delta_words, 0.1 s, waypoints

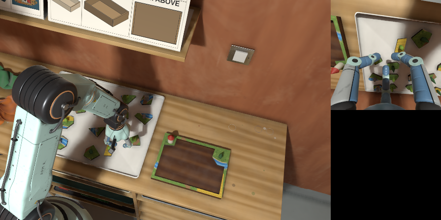R -134 1092 510, 0 100 0, -78 0 63, 30, tips 0 -23 146, 20 11 147, -20 12 147. Base. Camera 1200, 4 85 52, 100 -4 0

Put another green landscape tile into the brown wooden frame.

R left 38 down 16 away 3 ccw 4 tipleft 1 open 1i500500500m500500500 B500500500
